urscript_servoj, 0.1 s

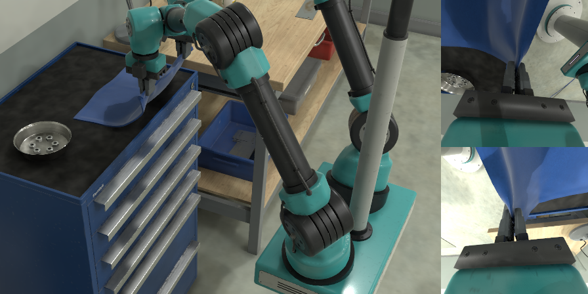R joints -18 27 97 -21 65 -66, 603 -182 255, -2 0 -100, 100 8 -2, 6. L joints -30 31 96 -19 65 -45, 581 47 260, -1 0 -100, -100 -9 1, 5. Camera -277 1285 1201, 36 -71 -60, -88 -47 2
servoj([-0.3113, 0.4762, 1.6855, -0.3634, 1.1363, -1.1581]) # right
rq_move(238) # right
servoj([-0.5220, 0.5477, 1.6742, -0.3268, 1.1310, -0.7883]) # left
rq_move(241) # left

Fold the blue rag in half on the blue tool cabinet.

servoj([-0.3089, 0.4845, 1.6748, -0.3636, 1.1382, -1.1612]) # right
rq_move(239) # right
servoj([-0.5183, 0.5570, 1.6604, -0.3232, 1.1395, -0.7944]) # left
rq_move(243) # left
